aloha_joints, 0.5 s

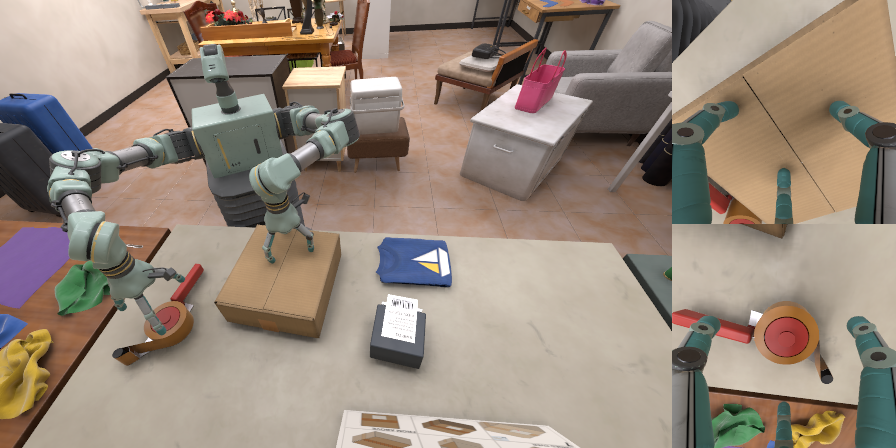R joints 118 32 -125 64 -93 102 -142, 602 -313 925, 0 -2 -100, 68 -73 1, 142, tips 0 -82 146, 71 41 147, -71 41 147. L joints 109 15 -99 78 -106 108 85, 544 47 919, 0 0 -100, 53 85 0, 110, tips 0 63 147, 54 -31 147, -55 -32 147. Torso joints 214. Base. Camera 1132 22 1561, -68 20 -71, 34 94 -7
[1.898, 0.256, -1.735, 1.367, -1.855, 1.891, 1.488, 0.78, 0.000, 0.063, 0.147, 0.054, -0.031, 0.147, -0.055, -0.032, 0.147, 2.062, 0.566, -2.182, 1.118, -1.631, 1.788, -2.479, 1.00, 0.000, -0.082, 0.146, 0.071, 0.041, 0.147, -0.071, 0.041, 0.147, 0.214, 0.000, 0.000, 0.000]

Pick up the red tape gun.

[1.897, 0.262, -1.733, 1.374, -1.858, 1.892, 1.488, 0.79, 0.000, 0.065, 0.146, 0.055, -0.031, 0.147, -0.055, -0.032, 0.146, 2.060, 0.566, -2.184, 1.119, -1.629, 1.785, -2.478, 1.00, 0.000, -0.082, 0.146, 0.071, 0.041, 0.147, -0.071, 0.041, 0.147, 0.207, 0.000, 0.000, 0.000]
